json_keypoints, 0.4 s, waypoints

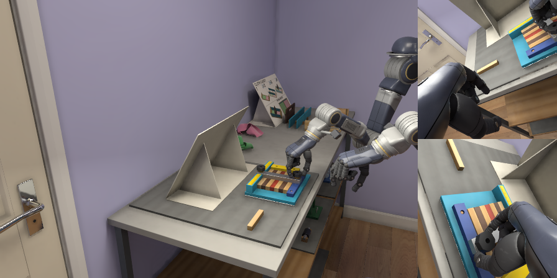R 482 40 78, 0 -1 -100, 94 34 -1, 20, tips 16 23 124, 14 72 125, 6 44 64, -10 41 57, -22 41 52. L 374 258 146, 17 -2 -99, -98 14 -17, 26, tips 15 -19 124, 15 -75 125, 7 -44 74, -10 -40 66, -22 -39 59. Base. Camera 617 1178 596, 15 -94 -32, -99 -15 -4
{"right": {"points": [482.9, 41.6, 198.3, 463.5, 33.5, 78.4, 501.2, 47.1, 78.1], "thumb": [15.9, 23.1, 123.9], "index": [14.4, 72.2, 125.5], "middle": [6.3, 44.0, 63.6], "ring": [-10.0, 41.2, 57.1], "little": [-22.2, 40.9, 51.8]}, "left": {"points": [353.3, 261.0, 264.5, 351.2, 261.2, 142.3, 396.1, 254.9, 150.2], "thumb": [15.0, -18.5, 124.2], "index": [15.2, -75.4, 125.1], "middle": [6.6, -43.7, 74.1], "ring": [-10.0, -40.5, 65.7], "little": [-21.6, -39.4, 59.5]}, "base": [0.0, 0.0, 0.000]}

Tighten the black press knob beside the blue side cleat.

{"right": {"points": [482.5, 41.1, 198.9, 476.1, 21.4, 78.9, 489.5, 60.9, 79.0], "thumb": [15.5, 21.2, 123.9], "index": [14.7, 71.5, 125.4], "middle": [6.3, 43.0, 68.6], "ring": [-10.0, 41.2, 59.1], "little": [-21.2, 38.9, 54.8]}, "left": {"points": [353.7, 261.2, 264.3, 351.5, 261.5, 142.2, 396.4, 255.3, 150.0], "thumb": [15.2, -18.5, 124.2], "index": [14.8, -75.6, 124.9], "middle": [6.6, -43.7, 74.2], "ring": [-10.0, -40.5, 65.8], "little": [-21.2, -39.3, 58.9]}, "base": [0.2, 0.1, 0.000]}
